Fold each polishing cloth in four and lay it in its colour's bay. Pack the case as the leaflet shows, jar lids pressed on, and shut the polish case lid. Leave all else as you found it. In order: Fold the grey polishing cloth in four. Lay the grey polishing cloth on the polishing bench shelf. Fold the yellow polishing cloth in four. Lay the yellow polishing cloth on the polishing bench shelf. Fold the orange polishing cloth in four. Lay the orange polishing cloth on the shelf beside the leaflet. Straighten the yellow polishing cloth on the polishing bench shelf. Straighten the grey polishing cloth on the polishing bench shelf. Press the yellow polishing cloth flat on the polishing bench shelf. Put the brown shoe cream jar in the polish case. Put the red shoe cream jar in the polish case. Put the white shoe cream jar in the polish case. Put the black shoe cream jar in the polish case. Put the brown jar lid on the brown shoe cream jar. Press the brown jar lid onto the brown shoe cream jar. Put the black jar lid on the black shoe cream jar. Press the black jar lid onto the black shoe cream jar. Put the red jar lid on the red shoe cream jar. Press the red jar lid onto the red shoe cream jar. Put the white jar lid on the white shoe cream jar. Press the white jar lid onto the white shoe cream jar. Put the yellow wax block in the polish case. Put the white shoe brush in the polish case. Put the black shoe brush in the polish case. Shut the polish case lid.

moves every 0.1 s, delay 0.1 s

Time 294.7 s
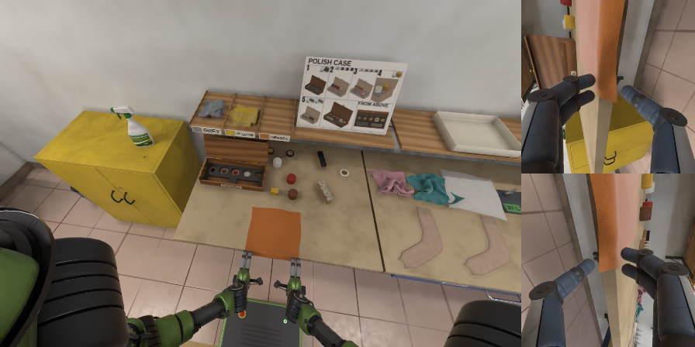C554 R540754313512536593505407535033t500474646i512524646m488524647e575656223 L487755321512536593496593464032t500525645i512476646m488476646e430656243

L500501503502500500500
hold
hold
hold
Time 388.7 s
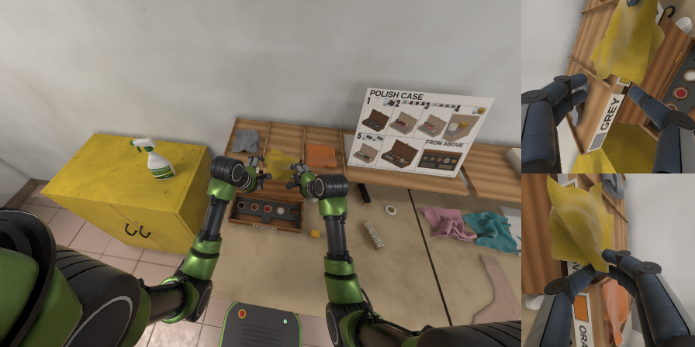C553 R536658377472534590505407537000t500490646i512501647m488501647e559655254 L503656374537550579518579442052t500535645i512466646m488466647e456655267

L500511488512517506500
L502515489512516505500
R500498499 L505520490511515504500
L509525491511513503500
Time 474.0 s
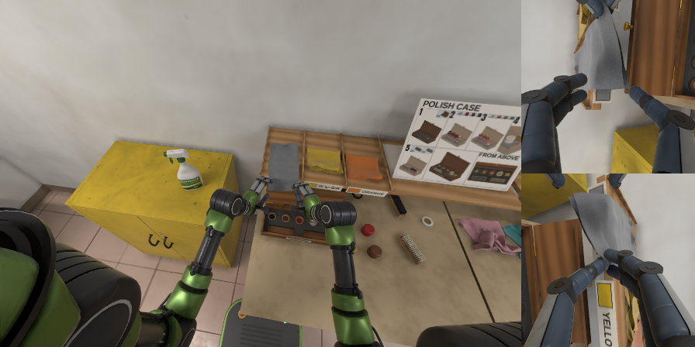C553 R534666359469534589505407537000t500491647i512503648m488504647e556657234 L506671361557535574494592461052t500535645i512466646m488466647e444657249

L513510508
hold
hold
R500499498
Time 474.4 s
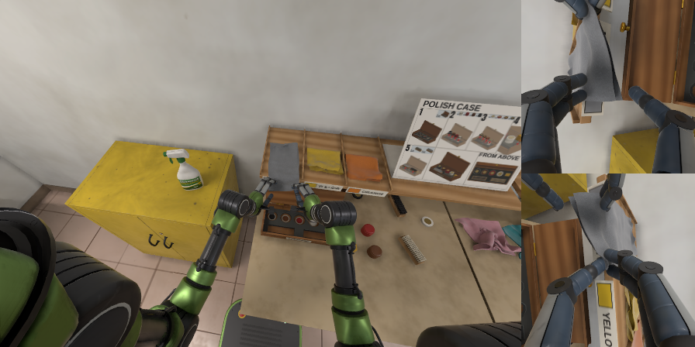C553 R534666359469534589506407537000t500491647i512503648m488504647e556657233 L510675364557534575494592462052t500535645i512466646m488466647e445657251

hold
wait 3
L500500500
hold
L500500500
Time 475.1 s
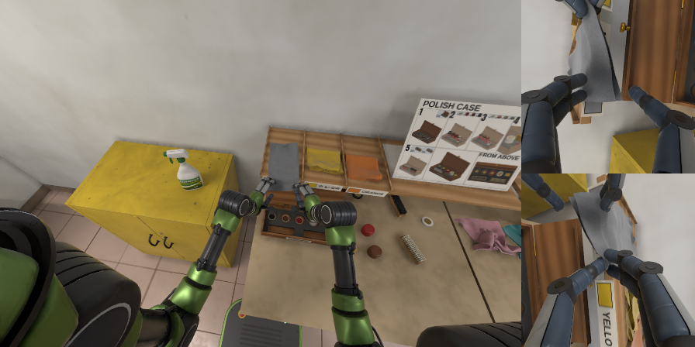C553 R534666358469534589506407537000t500491647i512503648m488504647e556657233 L510675364557534575494592462052t500535645i512466646m488466647e445657252

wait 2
L500498500t500508500i500491500m500492500
L501496502t500510500i500490500m500490500
L501494504
L502493506
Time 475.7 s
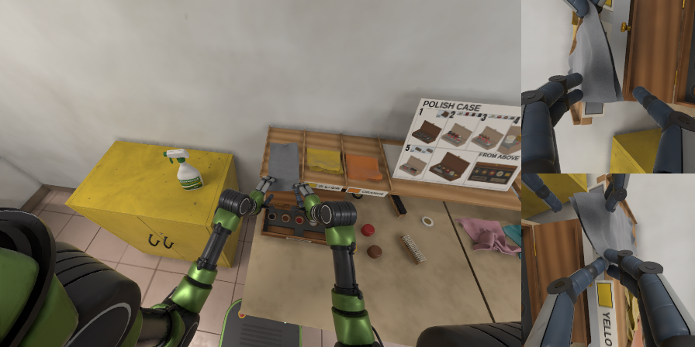C553 R534666358469534589505407537000t500491647i512503648m488504647e556657233 L511675365557534575494592462066t500542646i512459647m488459647e445657252

L502493507i500498500
L503493508
L502495509
L502496510
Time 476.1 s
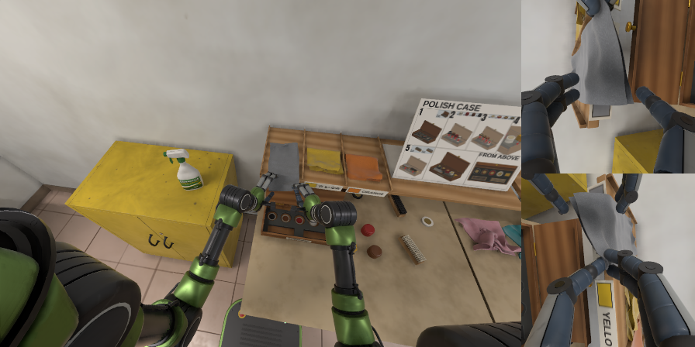C553 R534666358469534589506407537000t500491647i512503648m488504647e556657233 L512673367557534575494592462072t500545645i512456647m488456647e446657255

L502498510
L502498510
L502499510
L502499510
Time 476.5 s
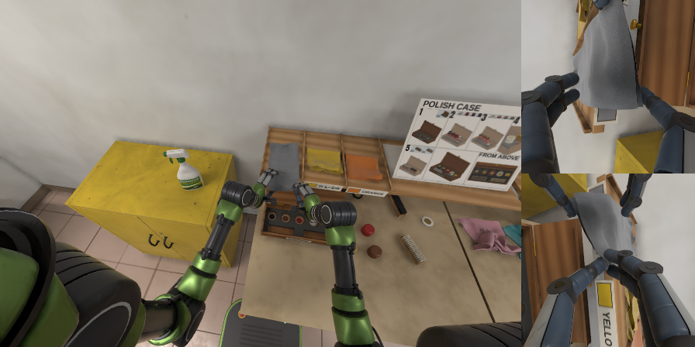C553 R534666358469534589505407537000t500491647i512503648m488504647e556657233 L512672371557534575494592462072t500545645i512456647m488456647e448657258

L501499509
L501498507
L501497503
L501495501
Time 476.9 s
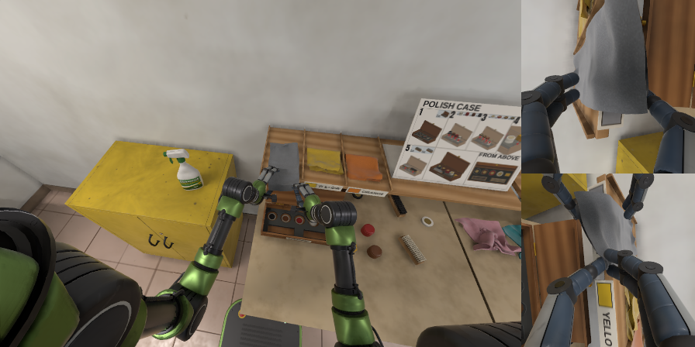C553 R534666358469534589506407537000t500491647i512503648m488504647e556657233 L513672374557534575494592462072t500545645i512456647m488456647e449657261

L500492499
L500490499
L499489499
L499488499
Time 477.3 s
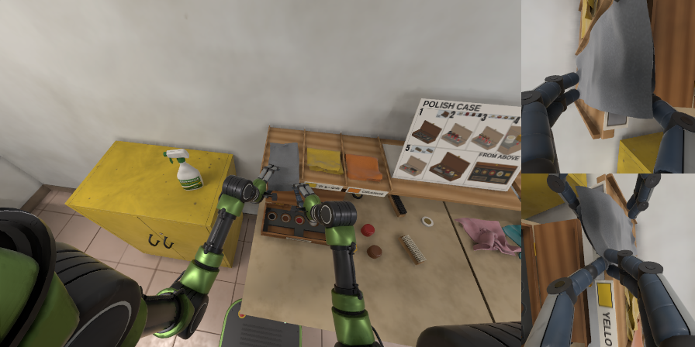C553 R534666358469534589506407537000t500491647i512503648m488504647e556657233 L513670374557534575494592462072t500545645i512456647m488456647e449657262

L499488499
L499488498
L499489497
L499489497
